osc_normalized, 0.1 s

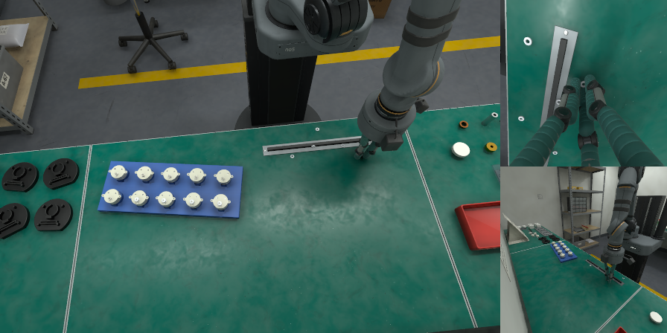R 421 130 814, 0 0 -100, 54 84 0, 9. Base. Camera 754 -163 1528, -42 0 -91, 10 99 -4

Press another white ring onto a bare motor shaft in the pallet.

[0.000, 0.000, 0.070, 0.000, 0.000, 0.000, 0.90, 0.000, 0.000, 0.000]
